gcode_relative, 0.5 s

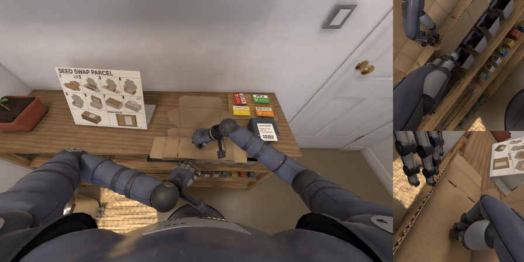R 450 -17 836, 12 0 -99, 12 99 1, 0, tips 11 46 123, 21 45 124, 4 52 125, -13 51 122, -28 53 110. L 253 51 854, -11 8 -99, -93 33 13, 31, tips 55 -104 74, 27 -144 97, 2 -156 99, -17 -144 97, -40 -123 85. Base. Head 0 56. Camera 119 0 1466, 56 0 -83, 0 -100 0

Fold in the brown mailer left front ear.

T2 G91 G1 X-7.8 Y41.4 Z3.3 A4.8 B6.2 C3.7 S29.6
T2 M100 (middle) 2.0 2.0 3.1
